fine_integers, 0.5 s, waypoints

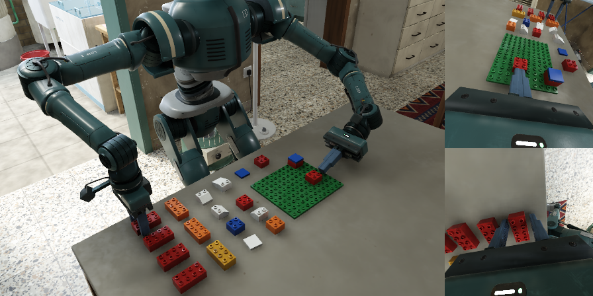R 350 -487 18, 0 3 -100, -100 2 0, 44. L 515 -8 31, -1 -91 -42, -100 1 0, 0. Base. Camera 952 -687 626, -66 50 -56, 63 78 -4
34995,-48730,1843,-21807,22258,372,4450,51455,-797,3054,15101,-15326,9653,0,0,0,0

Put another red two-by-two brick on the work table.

37271,-43082,6217,-21799,22279,267,4450,51415,-909,2057,15063,-15282,9692,0,-60,25,2
